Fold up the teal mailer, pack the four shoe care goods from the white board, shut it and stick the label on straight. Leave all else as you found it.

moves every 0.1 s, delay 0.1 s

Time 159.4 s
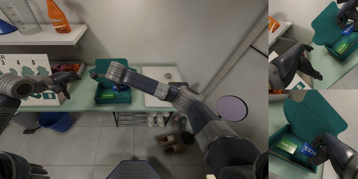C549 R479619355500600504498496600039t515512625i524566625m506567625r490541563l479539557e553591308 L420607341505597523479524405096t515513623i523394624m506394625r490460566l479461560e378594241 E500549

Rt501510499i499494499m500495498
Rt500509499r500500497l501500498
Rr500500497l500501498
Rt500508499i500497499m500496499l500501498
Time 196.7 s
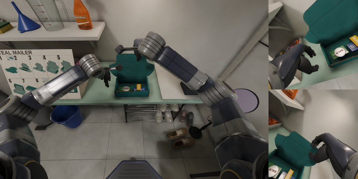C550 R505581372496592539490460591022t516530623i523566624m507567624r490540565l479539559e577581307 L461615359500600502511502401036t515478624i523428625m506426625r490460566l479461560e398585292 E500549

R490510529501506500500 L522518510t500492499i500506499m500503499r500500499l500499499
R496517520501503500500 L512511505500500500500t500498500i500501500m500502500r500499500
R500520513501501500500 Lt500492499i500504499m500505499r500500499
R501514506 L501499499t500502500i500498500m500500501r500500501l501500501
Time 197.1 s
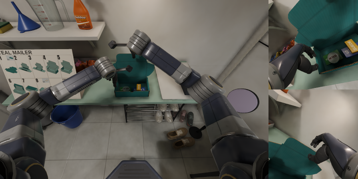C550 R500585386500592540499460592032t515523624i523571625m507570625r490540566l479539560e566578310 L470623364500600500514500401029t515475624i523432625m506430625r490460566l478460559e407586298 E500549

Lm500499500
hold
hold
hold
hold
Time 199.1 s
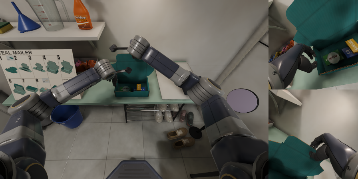C549 R500587388500591542499458591009t515533624i523559625m507556625r490540566l479539560e567581310 L469625364501600501514501401014t516464621i524434624m506436623r490460563l479461557e406588297 E500549

R502506481517494501500t500504500i500495500m500498500e524523486 Ll500500502
R502510486517493501500t500504500i500495500m500500499e523524484 Lt499511501i500494501r500500502l500500502
R502513489517493502500t500502499i500498499m499497498e522527480 Lt499512502
R503517491516492503500t501506497i498494497m499494497r500500498l500500498 Lt499513502i500494501
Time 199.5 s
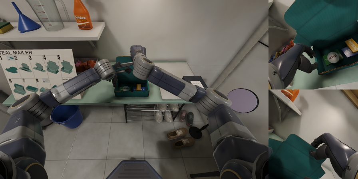C549 R500589381493576565492435575003t515538624i525557627m507554625r490540566l479539560e576590304 L469624364501600501514501401025t516471623i523432625m506430625r490460566l479461559e406588298 E500549

R503521494515491503500t501511496i497489495m499492497r500500497 Lt499511502
R502523496515490503500l501500497 Lt498512502i501495501
R502527499514489503500t500507498m500492497r500500497 Li501495501
R501532503513489503500t500507498i498491497r500500497l501500498e504537466 Lt498512501
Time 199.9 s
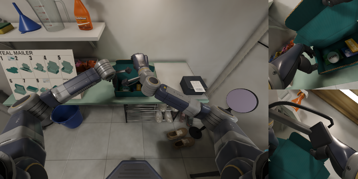C549 R500593379482560578487420558000t516543622i524557626m506554626r490540564l479539558e584604293 L469625365501600501514501401028t516473624i523430625m506430625r490460566l478461560e406589298 E500549

R502537506510491504500r500501497l500500498e496536467 Lt498512501
R501540507507491504500r500501498l500500498e492532470
R500524503503493502500l500500498 Lt498511501
R498506498r500501497l500501498 Li500498500
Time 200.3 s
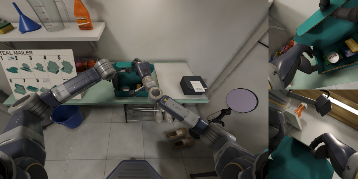C549 R501600379468541586485409538004t516543622i525561627m508563629r490541559l479540555e584617280 L469625365501600501514501401033t515477624i524429626m506430625r490460566l478461560e406588299 E500549

R497492497495500498500i497485495m497480492l500501498
R497486499491504497500t500507497l500501498 Lt498507501
R498485501488507496500t501509496i498490497m498489495r499501499l500501498
R498485501487508495500 Lt498506501i501498501
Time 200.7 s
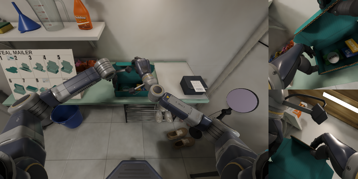C549 R501596378470547583485412545000t516541623i524556626m507555627r490542557l478541552e586614282 L469624365501600500514500401035t515479624i524429625m506430625r490460566l478461560e406588298 E500549

R498490500490506496500 Lt498505501i501499501
R499495499t501510496m499495498r500501499 Lt498504501
hold
Lt498503501
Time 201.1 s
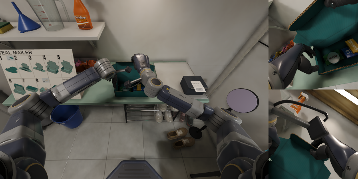C549 R501593377478557579485418555000t516542623i524556626m506554626r490543556l478541551e587604291 L469624364501600500514500401035t515479625i524430626m506430625r490460566l478461560e406588298 E500549

Li500499500
Rt500511496m500497498 Lt499502501
hold
Rt500507497i499495498m500498499 Lt500498499i500502499
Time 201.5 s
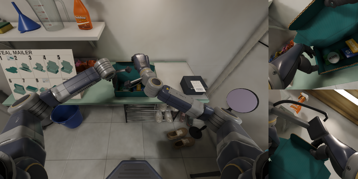C549 R501593378478557579485418555000t516542623i524556626m506554626r490543556l478541551e587604291 L469624364501600500514500401034t515478625i524429626m506430625r490460566l478461560e406588298 E500549

Rt500501500i500499500m500499500 Lt501487497i499508498m500505499r500499498l500500498
Rt500499500i500501500m500501500 Lt502478494i499512497m500509497r500500497l501500497
Rt500497500i500502500m500502500 Lt503470490i498514496m500513495
Rt500497500i500503500m500504500 Lt503472490i499510497r500500497l501499497
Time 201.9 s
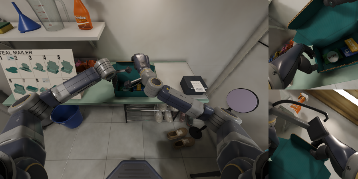C549 R501593378478557579485418555001t515540623i524558626m506555627r490543556l478541551e587604291 L470625364501600499514499401017t514469623i523438624m506436623r490460564l479461558e406588298 E500549

Rt500494500i500506499m499507499r500500501l500500501 Lt502488496i499504499m500505499r500500497
Rt500489501i500511499m500512499r500498504l500500503 Lt498521507i501488504m500491504r500500502l500500502
Ri500510498r500497505l500499503 Li502486505m500490505r500500502l500501503
Rt500493501i500506499m501506500r500498506l501498505 Li502484505r500500502
